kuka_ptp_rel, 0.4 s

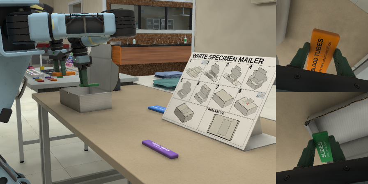R joints 118 25 -98 128 83 -86 -68, 352 -64 127, 10 -2 -99, 14 99 -1, 31. L joints 128 67 -106 138 -97 82 -98, 368 275 142, 12 2 -99, -18 98 0, 53. Torso joints 423. Base. Camera -215 -1356 331, 54 82 -17, 83 -55 0

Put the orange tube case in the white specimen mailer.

R: PTP_REL {A1 -2.05, A2 -8.03, A3 -0.94, A4 -7.04, A5 -1.94, A6 1.62, A7 -5.30}
R: GRIP(28.7)
L: PTP_REL {A1 -0.78, A2 -3.46, A3 0.61, A4 2.14, A5 -0.43, A6 -0.38, A7 0.00}
L: GRIP(48.9)
SET_torso({t1 0.9})
